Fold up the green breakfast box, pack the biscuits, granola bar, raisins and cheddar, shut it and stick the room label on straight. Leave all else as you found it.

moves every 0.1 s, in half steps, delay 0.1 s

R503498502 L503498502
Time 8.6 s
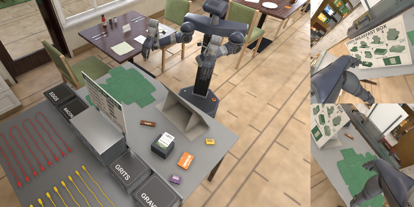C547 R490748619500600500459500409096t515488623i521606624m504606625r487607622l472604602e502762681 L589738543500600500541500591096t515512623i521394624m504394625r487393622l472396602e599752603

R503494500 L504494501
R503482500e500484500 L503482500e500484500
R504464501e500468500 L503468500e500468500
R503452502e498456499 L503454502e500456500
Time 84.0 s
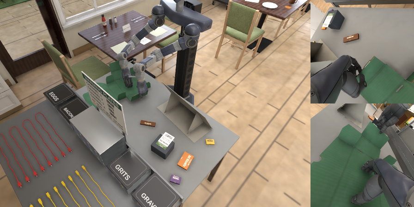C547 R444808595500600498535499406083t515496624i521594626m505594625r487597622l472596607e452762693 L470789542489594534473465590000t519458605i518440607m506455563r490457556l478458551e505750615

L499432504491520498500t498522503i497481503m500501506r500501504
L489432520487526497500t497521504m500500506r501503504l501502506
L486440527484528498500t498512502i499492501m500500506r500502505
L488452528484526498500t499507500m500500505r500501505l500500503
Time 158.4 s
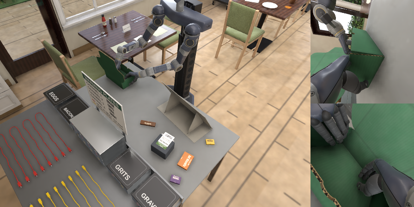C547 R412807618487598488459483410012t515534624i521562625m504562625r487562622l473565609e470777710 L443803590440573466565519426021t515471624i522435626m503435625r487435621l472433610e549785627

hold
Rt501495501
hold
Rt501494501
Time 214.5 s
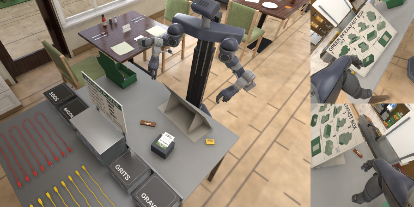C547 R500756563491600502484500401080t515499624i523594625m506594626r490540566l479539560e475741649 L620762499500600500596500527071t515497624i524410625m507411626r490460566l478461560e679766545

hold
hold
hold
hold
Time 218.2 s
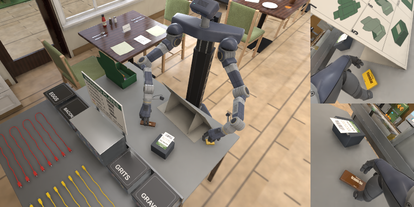C547 R487801484501600500478500403061t515509624i524585625m506585625r490540566l479539560e481749588 L596802443500600500600500494080t515501624i524405625m507406625r490460566l478461560e652753508

R500530503t500504500i500496500m500496500 L499526502t500496500i500505500m500504500
R499516502t500512500i500488500m500488500 L500514500500500500500t500488500i500513500m500512500
Ri500488500m500488500 Lt500488500i500513500
Rt500511500i500488500m500489500 Lt500489500i500511500m499512500
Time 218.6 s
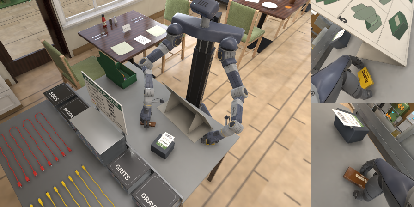C547 R487808484500600500478500403053t515512625i524580626m506580625r490540566l479539560e482752588 L596808443500600500600500494071t515496625i524411625m507409625r490460566l478461560e650755509

Rt500509500i500494500m500495500 Lt500496500m499505500
Rt500503500m500497500 Lt500501500i499500500m500505500
Rt500505500i500499500 L500502503t500488499i499506499m500504499r500500499l501500499
Rt501509498i500495499m500496499r500500499l500500499 Lt501473496i499513499m500511498r500500497l501500497
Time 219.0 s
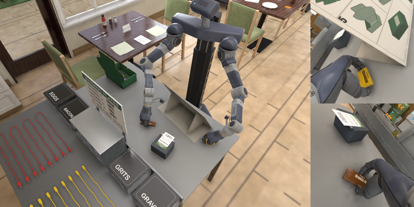C547 R487808484501600500478500403035t515520625i524570626m506570625r490540566l479539560e482751588 L596808443500600500600500494056t515491624i524419625m506419625r490460566l478461560e650755509

R502498501t501518496i499491498m500493498r500500497l500500497 L500498503t503461491i499519497m499515496
R500488503t502520495i499490497m499491497l501500497 L500488503t503465492i499518497r500500497l501500497
R500472503t501515497i499491498m499493498r500500497 L500474503t503467493i498519497m500516497r500500497l501500497
R499444502t501512497i499493498m500494498r500500497l501501498 L502444501t502472494i498516497m500514497r500500497e512480492
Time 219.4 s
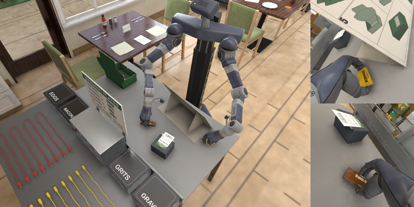C547 R487807484500600500478500403031t515523624i524568625m506569625r490540564l479539557e482751588 L596807443500600500600500494052t515487624i524420625m506420625r490460563l479461556e650755509

R498420503t501510498i499494499r500500497l500500498 L500418503t502476496i499514498m500511498r500500497l500500498e516470487
R498400503t501509498i499495499m500496499r500500497l500500498 L500398503t502481497i499511498m500509498r500500497l500500498e514462483
R500396503t501508498r500500497l500500498 L500396503t501485498i499509499m500507499l500499498
R500432503m500497499l500501498 L499432502t501487499i499508499m500505499r500499498
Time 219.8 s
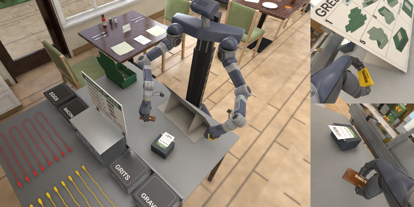C547 R487789484500600499477499403032t515522624i524568625m506569625r490540560l479540555e479745588 L596789443500600500600500494052t515488624i524421625m507421625r490460559l479461553e654750507

Ri500496499r500501497l500501498 Lt501488499l500499499
Rt501510498i500495498m500496498l500501498 L499498502t501485499l500499499
R500500500t501512498i499493498m499495498l500501498 Lt502482498i499510499m499507499r499499499
R499496504t501514497m499494498r499501499 L505496504t502480498i499511499m499508499l500499499
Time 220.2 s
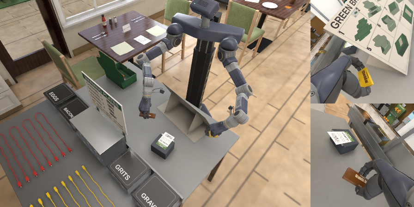C547 R487783484500600500478500403032t515522624i524568625m507569625r490541557l478541552e477742587 L596784443500600500600500494053t515489624i524421625m507420625r490459557l479459552e654747506

R490486525t501517496i499492498m500493498 L523490513r500499499
R479474549t501518496i499491498r499502499 L545484523m500508498r500498499
R470462573i499490498m500492498e471494559 L568476531
R466454588e468488572 L581470536
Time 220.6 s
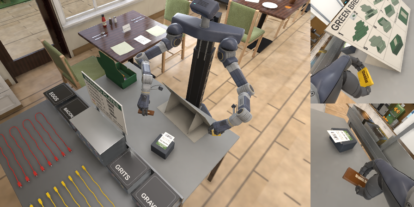C547 R483779493500600499477499403031t515523624i524568625m507569625r490543556l478542551e473742595 L605781446500600500600500494053t515489624i524421625m506421625r490457556l478458551e661748509

R461450597 L586466546500498500500t501482498
R466450601502500501500t502515497i499492498m499493498 L578464557500494500500e558512546
R489454604t501513498 L549464577498486499500e554524558
R513460605503500502500t501512498i499493499m500494498 L517466595498478499500
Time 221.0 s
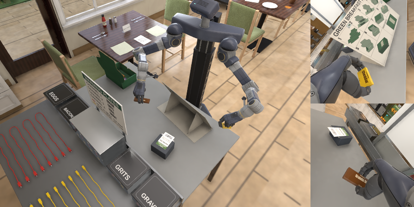C547 R476769511499600499477499403031t515522624i524568625m506569625r490543556l478542551e469741609 L620774456500600499600500498053t515489624i524421625m506421625r490457556l478458551e670751517

R539466602502502504500t501511498i499494499m500495498 L493466602496474499500
R558470597502502504500t501510498i499495499m500496499e501498560 L477468602496470499500
R565474595503500505500t501509499i500496499m500497499e502492555 L470470602497470500500
R565476595505500504500t501508499e504492549 L470470599497472500500
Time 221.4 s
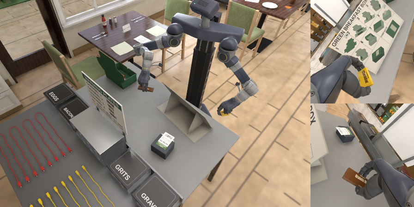C547 R485762533496600500476499403032t515522624i523568626m506568625r490543556l478542551e469741626 L617767478501600495598500519053t515489624i524421625m506421625r490457556l478458551e677760532

R561478590503502502500t501507499i500496499m500497499e505494545 L472472593497474498500
R556478580502502504500r500500501 L475476583497476498500
R549482567t501506499i499497499m500498499l500500501 L481480569497478500500
R539488554503500502500r500500501 L485484554499484502500e511494509
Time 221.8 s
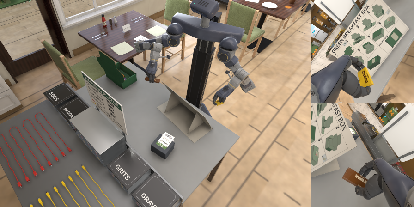C547 R498757553492600500475498403032t515521625i524568625m506569625r490543557l478542551e470740638 L611761498503600492592500539053t515489624i524421625m506421625r490457556l478458551e676766540

R524494531r500500501l501499501 L491490531500492500500e514488501
Rt500508498i500496499m500497499 Le507492498
Rt500510498i500495499m500496499l501500500
Rt500511498i500494499m500495499r500500499l500501499
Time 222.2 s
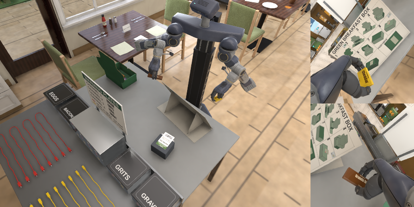C547 R501756557491600501475499403032t515521624i524568625m507569625r490543558l479541552e470740639 L610760502504600492590500543053t515489624i524421625m506421625r490457556l478458551e678764541

R502498501t501513497i499493498m499494498
hold
Rt501512498i499494499r500501499 L502498504
L502496504
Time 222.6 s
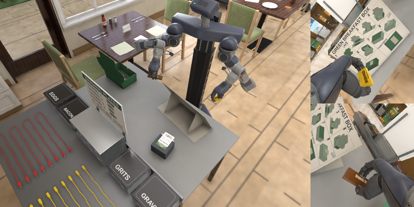C547 R501756557492600502475500403031t515522624i524568625m506568625r490542557l478542551e470739638 L610760502504600492591500542053t515489624i524421625m506421625r490457556l478458551e678764541

Rt501513497i499493498m500494498
hold
Rt501512498i499494499m500495499
hold
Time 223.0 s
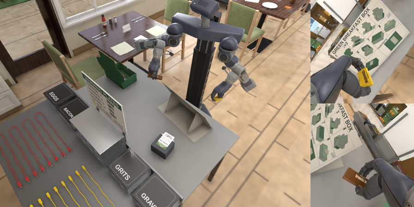C547 R501756557492600502475500403031t515522624i523568625m506568625r490543556l478542551e470739638 L610759502504600492591500542053t515489624i524421625m506421625r490457556l478458551e678764540

Rt501513498i499493499m500494498 B499498499
Rt501512498 B498493498
Rt501510498i500494498m500495498 B495485495
Rt501509499i500495499m500497499 B492476492
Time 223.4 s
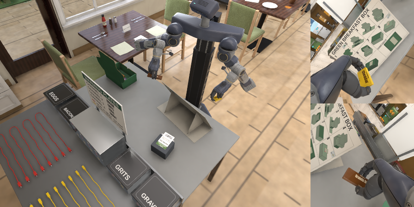C547 R500756558491600502475500403031t515522624i523568626m506568625r490543556l478542551e470739640 L609760503503600493591500542053t515489624i524421625m506421625r490457556l478458551e677764541

Rt501507499i500496499 B490468489
B488461487
B485455485
Rt501507499i499497499r500499501 B483449483
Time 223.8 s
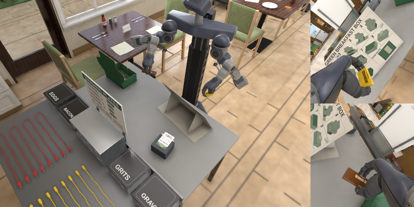C547 R487756573492600502471500404032t515521625i524568625m506569625r490543556l478542551e461739654 L594760515503600492592500539053t515489624i524421625m506421625r490457556l478458551e666764549

Rm500498499l501499501 B482444481
B481440480
Ri500496499m500497499 B479437479
Rt500509498i500495499m500496499 B478435478
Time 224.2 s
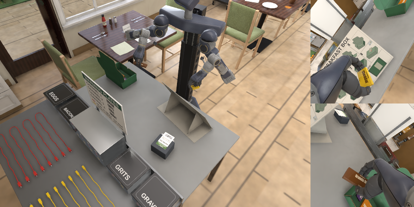C547 R468756599492600503466500406032t515521625i523568625m506569625r490542557l479541552e447739680 L571760535503600492594500533053t515489624i524421625m506421625r490457556l478458551e645764564

Rt500510498r500501499l500501499 B478434477
Rt500511498i499494499m500495499 B478433477
Rt501511498i499493499 B478434477
Rm500494498 B479436478
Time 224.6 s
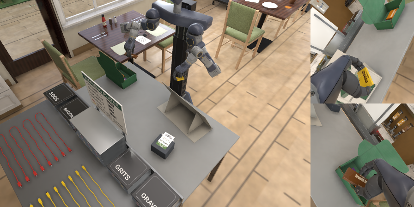C547 R447756631492600503460500409032t515522624i524568625m507569625r490543557l478542551e432739713 L545760560502600492596500527053t515489624i524421625m506421625r490457556l478458551e622764583

B480439479
Rt501509499i500495499m499495499r500500499 B481443481
Rm499496499 B483448483
Rt501508499i499496499 B485453484
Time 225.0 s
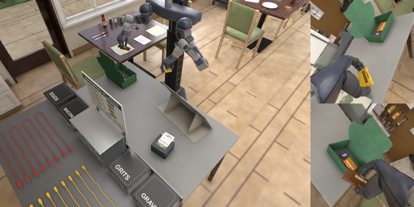C547 R430756661492600503454500411032t515521625i524568626m506568625r490543556l478542551e420739744 L524759583502600492598500521053t515489624i524421625m506421625r490457556l478458551e601764603

Rt501507499i499497499m500497499r500500501l500499501 B487460486
Rt501505499m500498499r500499502l500499502 B489467489
Rt501504499i500498499r500499503l501499503 Lt500482498i500510499m500507499 B492474491
Rt500504499r500499503 B494481494
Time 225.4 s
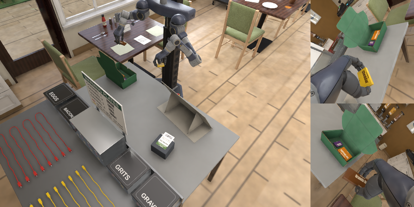C547 R420756680493600504451500413033t515521625i523568625m506568625r490542558l478541552e413739765 L511759599502600491599500517053t515489624i524421625m506421625r490457556l478458551e588764616

Rt500508498i500496499 B497490497
Rt500512498i499494499m500496499r499500500
Rt501516497i499492499m500493498r500501498l500500499
Rt501517497l500501498 Lt502483498
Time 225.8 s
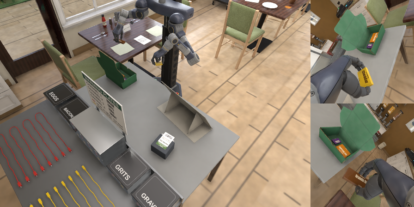C547 R418756685493600504450500414032t515521624i524568625m506569625r490542560l479541554e411739771 L508759603502600492599500516053t514489624i525421626m507420626r490457556l478458551e584764621

Rt501515497i499492498r500501497
Rt501512498i499493498m500494498l500501498 Lm499507498
Rt501509498i500494498m500495498
Rt501507499i500495499m500496499
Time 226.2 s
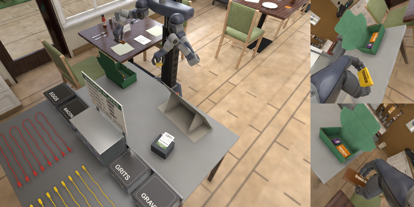C547 R419756684492600504450500414031t515522624i523568625m506568625r490543557l478542552e411739771 L508759602501600492599500516053t514489624i525421626m506420625r490457556l478458551e584764620

Rt501507499i500496499m500497499
Rt501508499r500500501l500499501
hold
R502504488500502500500
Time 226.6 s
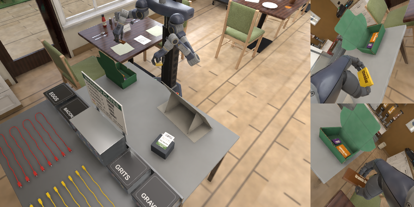C547 R419756684492600504450500414032t515521624i524568625m507568625r490543557l478541552e411739771 L509760602501600492599500516053t514489624i524421626m506420625r490457556l478458551e584764620

R500514462498504499500
R499526430498508499500 Lt502482498i498510499
R499536405497512498500
R500540390497514498500
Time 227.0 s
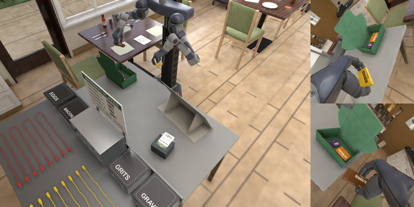C547 R418761670494600503445500417032t515521625i524568625m507568625r490543557l478541552e405740757 L508759602501600492599500516053t515489624i524421626m506421625r490457556l478458551e584764620

R500542385497516498500e477504384
R501542383495516496500e488504386 Lt502481498i500511499m500508499
R502542384495514496500e500508390 Li500511498
R501544386495514496500e509510395
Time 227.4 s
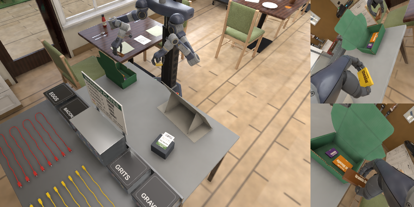C547 R418770648497600502437500422032t515521625i524568625m507568625r490543557l478541552e402740738 L508760602501600492599500516053t515489624i524421626m506421625r490457556l478458551e584764621

R497546385497514498500e517508398
R494560398496512499500e525518417
R490582428496508499500e526530452
R488596460e522538485
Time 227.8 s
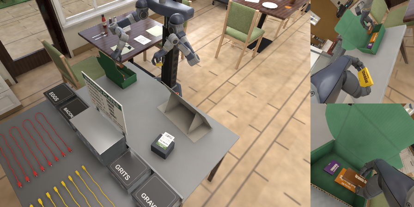C547 R417785623500600501430501429032t515521625i524568625m507568625r490543557l478541552e407745715 L509760602501600492599500516053t515489625i524421625m506421626r490457556l478458551e585764620

R490590484497502500500e520538501 Lt501482498i499510499m500507499
R495576496e516532505
R499556502e512524507
R500536503t501504500i499498500m500498500e508516506
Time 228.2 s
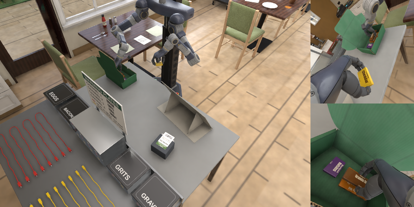C547 R416802621500600501429500429032t515521625i524568625m507568625r490543557l478541552e410751715 L509760602501600492599500516053t515489624i524421625m507421626r490457556l478458551e585764621

R500516503t500501500i500499500m500499500
Rt500499500i500501500m500501500
Rt500497500i500503500m500503500
Rt500496500i500504500m500504500
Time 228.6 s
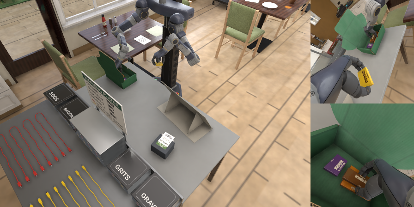C547 R416804621500600500429500429034t515520625i524569626m507569625r490543557l478541552e411752715 L509760602501600492599500516053t515489624i524421625m507421626r490457556l478458551e585764621

Rt500493500i500510500m500508500r500499502l500500501
Rt500492500i500511500m500507500l501499504
Ri500510500r500497504l500499503
Rt500499500i500507500m500503500r500497504
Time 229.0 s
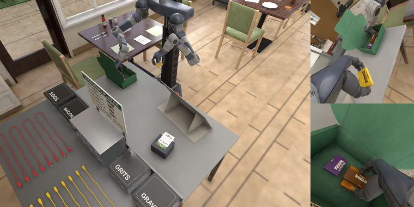C547 R416804621500600500429500429050t515513625i524578625m507577625r490542559l478540555e411752715 L509760602501600492599500516053t515489624i524421625m507421626r490457556l478458551e584764621

R500500503t500502500m499502500l500500502
Ri500501499m499502500r500500502 Lt501483498m500507498
Rt500502500i500497500r500500502
Ri500496500l501500502
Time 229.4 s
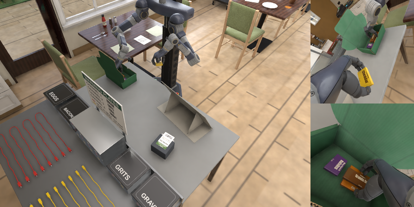C547 R416804621500600500429500429052t515514625i524583625m506579625r490539563l478540557e411752715 L509760602501600492599500516053t515489624i524421625m507421625r490457556l478458551e584764621

Rr500500502 Lt502482498
Rr500501501
Ri499497500m500501501r500501501l500499501
Rr500501501
Ri499497500m501501501
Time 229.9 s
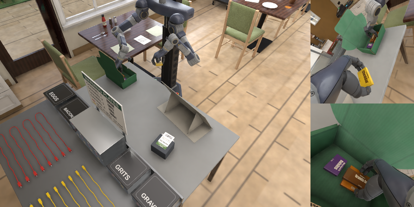C547 R416804621500600500429500429050t515514625i523579625m506579625r490540566l479539559e411752715 L509760602501600492599500516053t515489625i524421625m507421625r490457556l478458551e584764621

Ri500499500
L498500503
Ri501501500
L500498503
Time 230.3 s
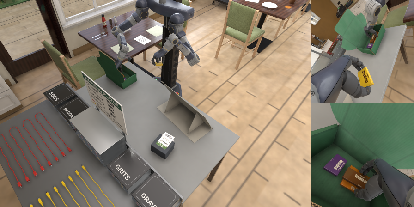C547 R416804621500600500429500429049t515514625i523578625m506579626r490540566l478539559e411752715 L508760602501600492599500516053t515489625i524421625m507421625r490457556l478458551e584764621

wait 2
L498500503
R500494503 L475506503500494500500
R500486503 L445514505502486501500
R500464503m500499500 L415522507502480501500
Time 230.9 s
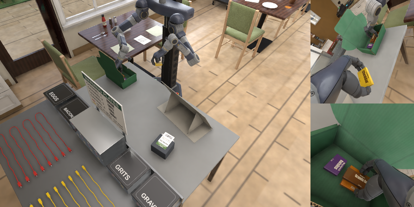C547 R416803621500600500429500429050t515514625i524579625m507580626r490540566l478539559e411752715 L506760602501600492598500518053t515489625i524421625m507421625r490457556l478458551e583764619

R505438507m500499499 L393526507503474502500
R504410514497502498500e480466499 L381526508503472502500
R501392518494506495500t500503500i500497500m500496500e478462505 L380528507503472502500
R482398529485516490500t500507499i499497500m500496500e482476526 L380528507502472504500
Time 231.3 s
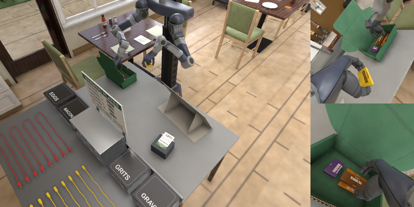C547 R417791622500600499429500430049t515514625i524579625m507579625r490540566l478539559e408748715 L485766603502600495594500535053t515489625i524421625m507421625r490457556l478458551e568763609

R464416538474526484500t500502500m500498500e488500554 L380528509502472504500
R448436546468532479500t500508499i499496500m499496499r500500499e497520572 L379528511500470503500
R445450546465534477500t500499500i500499500m499500500r499500500e507532575 L379530508502470501500
R444458545465534477500t500499500e514536570 L380534507503472502500
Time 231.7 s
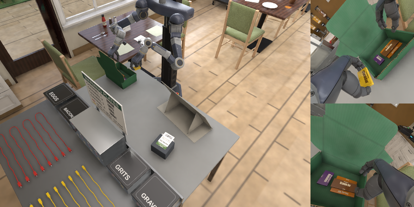C547 R409771630511597478416497446038t515521624i523574625m506574625r490540566l478539559e406749730 L455773605502600498583500556053t515489625i524421625m507421625r490457556l478458551e539760602

R445458543465534477500m500501500e519536563 L385540503502474504500
R448458543465534477500e525536556 L413562497502480504500
R446460542465532477500t500503500i500497500m501497500r501500500e528536548 L445584492500488503500
R431470529462526477500t500505500i500495500m500496500e532536541 L475592490
